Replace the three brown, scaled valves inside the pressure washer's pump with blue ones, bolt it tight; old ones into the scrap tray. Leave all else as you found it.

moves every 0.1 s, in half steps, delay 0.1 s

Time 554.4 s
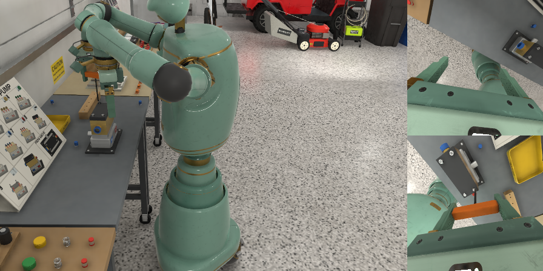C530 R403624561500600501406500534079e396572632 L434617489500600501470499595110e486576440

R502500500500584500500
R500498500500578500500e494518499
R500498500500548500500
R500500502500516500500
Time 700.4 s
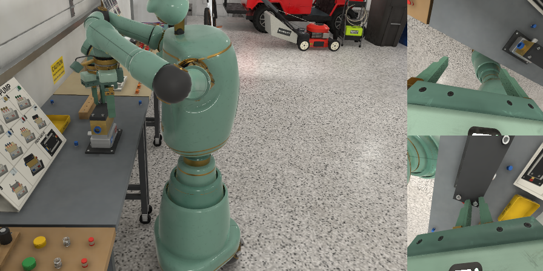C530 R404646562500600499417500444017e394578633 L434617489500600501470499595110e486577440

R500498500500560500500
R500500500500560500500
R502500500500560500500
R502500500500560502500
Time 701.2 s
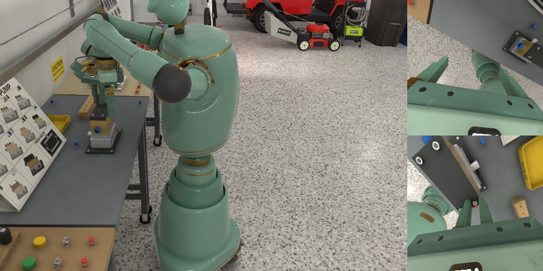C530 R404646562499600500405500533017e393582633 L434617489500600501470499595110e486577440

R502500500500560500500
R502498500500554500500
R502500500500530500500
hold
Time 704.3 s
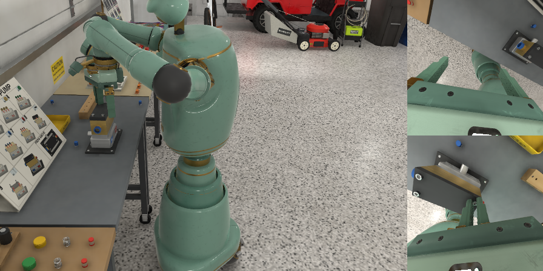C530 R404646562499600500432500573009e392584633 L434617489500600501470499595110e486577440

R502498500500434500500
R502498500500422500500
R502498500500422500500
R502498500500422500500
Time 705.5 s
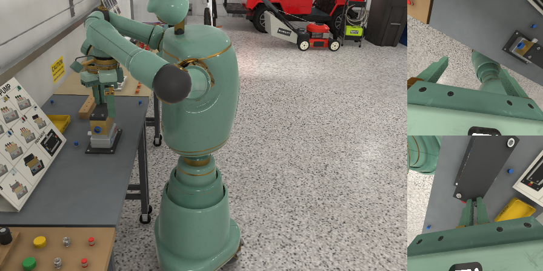C530 R404646562501600499431500427009e394577632 L434617489500600501470499595110e486577440

R500498502500422502500
R500498502500422502500
R500498500500422500500
R500498500502422500500
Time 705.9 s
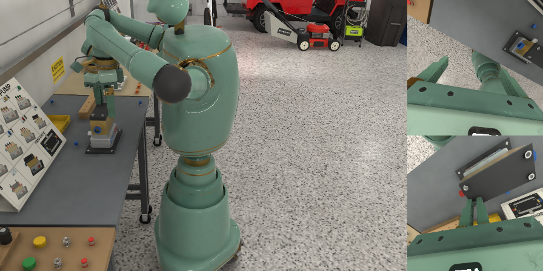C530 R404646562500600500484500401009e395576632 L434617489500600501470499595110e486577440

R500498500502422500500
R500498500500422500500
R500498500500422500500
R502498500500432500500
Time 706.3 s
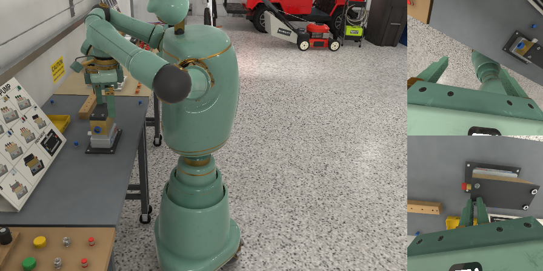C530 R404646562501600501542500409009e395574632 L434617489500600501470499595110e486577440

R502498500500462500500
hold
hold
R502498500500500500500
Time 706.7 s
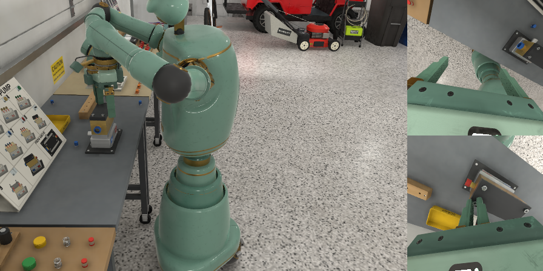C530 R404646562501600501569500427009e396573632 L434617489500600501470499595110e486577440

hold
hold
R502496500
hold
R502498500
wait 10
R500500500
hold
hold
hold
hold
hold
R500500500500500500508
hold
hold
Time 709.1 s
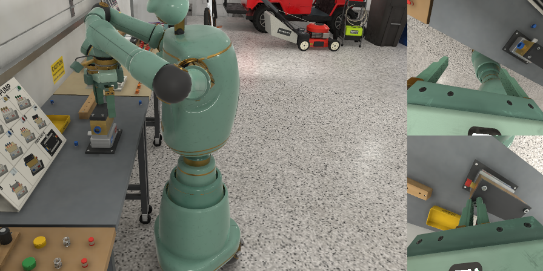C530 R404646562501600501569500427017e396573632 L434617489500600501470499595110e486577440

hold
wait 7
R502498500500510500500
R502498502500534500500
R500500502500552500500
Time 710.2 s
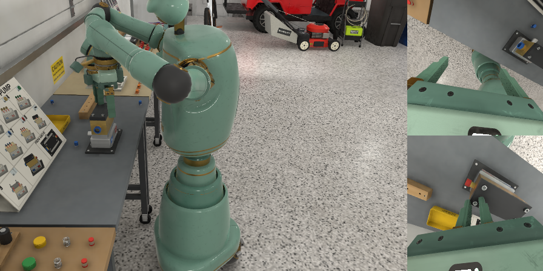C530 R404646562501600501567500425017e396573631 L434617489500600501470499595110e486577440

R500500500500560500500
R502498500500562500500
R502498500500560500500
R502498500500560500500
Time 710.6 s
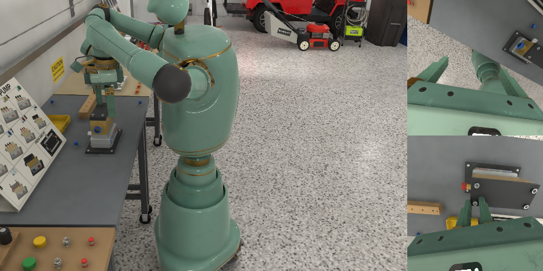C530 R404646562501600501529500404017e395574632 L434617489500600501470499595110e486577440

R500500500498560500500
R500500500498560502500
R502500502500560500500
R502500502500560500500
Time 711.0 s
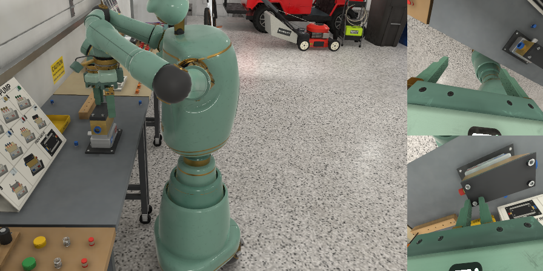C530 R404646562501600500483500401017e395576632 L434617489500600501470499595110e486577440

R500498502500560500500
R500498500500560500500
R500500500500560500500
R500500500500560500500
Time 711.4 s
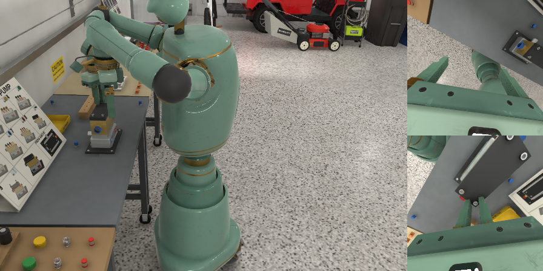C530 R404646562501600499441500419017e394577633 L434617489500600501470499595110e486577440

R500500500500562500500
R502498502500562500500
R502498502500560502500
R500500500500560502500
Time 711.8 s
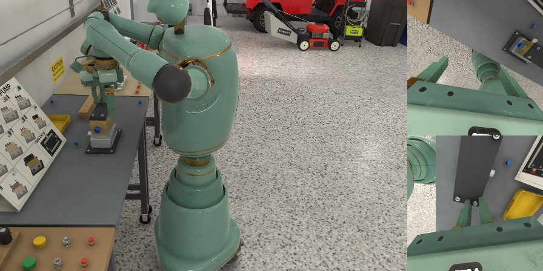C530 R404646562501600499411500455017e394579633 L434617489500600501470499595110e486577440

R500500500500560500500
R500500500498560500500
R500500500498560500500
R502498500500560500500
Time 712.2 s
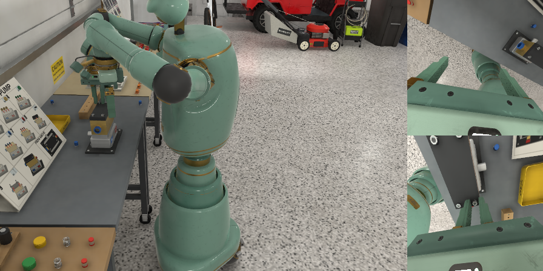C530 R404646562500600499400500500017e393580633 L434617489500600501470499595110e486577440

R502498500500560500500
R502500502500560500500
R500500502500560500500
R500498500500560500500
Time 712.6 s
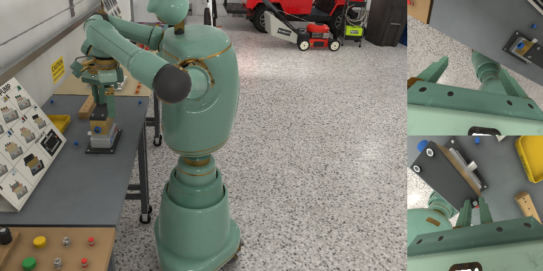C530 R404646562499600499410500544017e393582633 L434617489500600501470499595110e486577440

R502498500500552500500
R502500500500528502500
hold
hold
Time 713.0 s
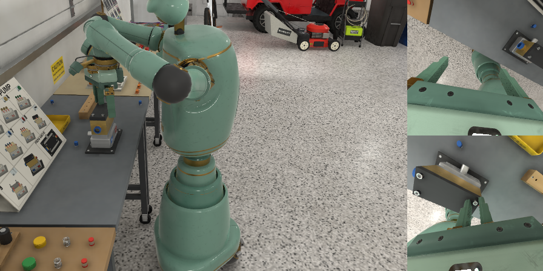C530 R404646562498600499431499573017e393584633 L434617489500600501470499595110e486577440

hold
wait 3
R500500502500500500495
hold
R500498500500500500496
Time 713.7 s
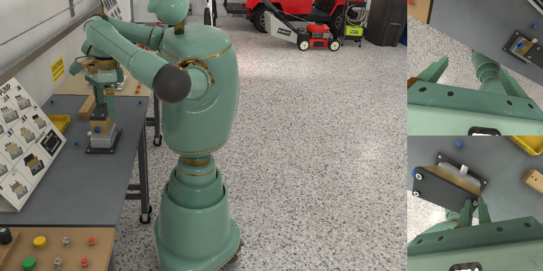C530 R404646562498600499431499573012e393584633 L434617489500600501470499595110e486577440

hold
R500498500500500500497
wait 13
R502498502
hold
hold
hold
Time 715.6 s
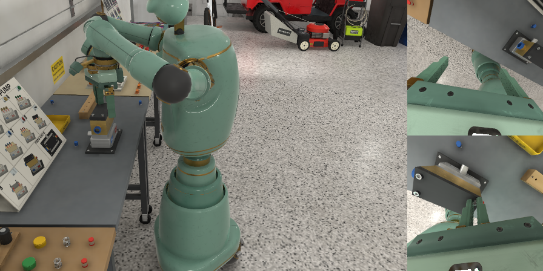C530 R404646562498600500431499573009e393584633 L434617489500600501470499595110e486577440

R502498502500488500500
R500498502500456500500
R500498502500432500500
R500498502500422500500
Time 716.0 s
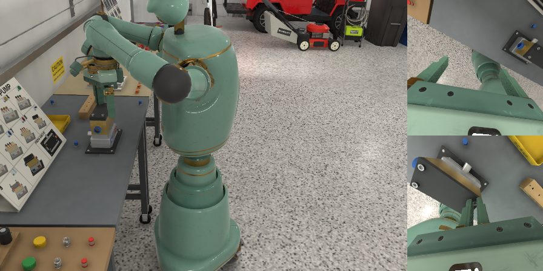C530 R404646562499600499417499556009e393583633 L434617489500600501470499595110e486577440

R502498500502420500500
R502498500502422500500
R502498500500422500500
R500498500500422500500
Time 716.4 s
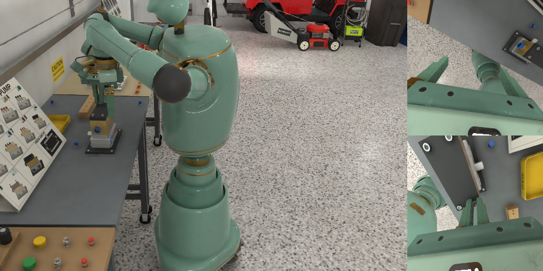C530 R404646562499600499400499500009e393580633 L434617489500600501470499595110e486577440

R500498500500422500500
R500498500500422500500
R500498500500422498500
R502498500500422500500
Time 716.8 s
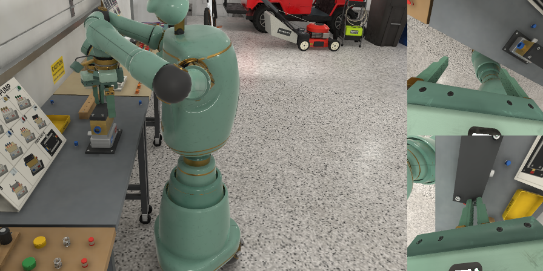C530 R404646562500600499418500443009e394578633 L434617489500600501470499595110e486577440

R502498500500422500500
R502498500500422500500
R500498500500422500500
R500498500500422500500
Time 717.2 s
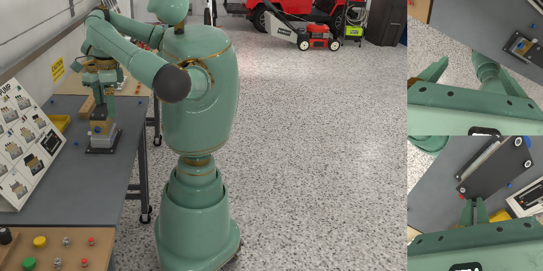C530 R404646562501600499464500407009e395576632 L434617489500600501470499595110e486577440

R500498500500422500500
R500498500500422500500
R502498500502422500500
R502498500502422500500
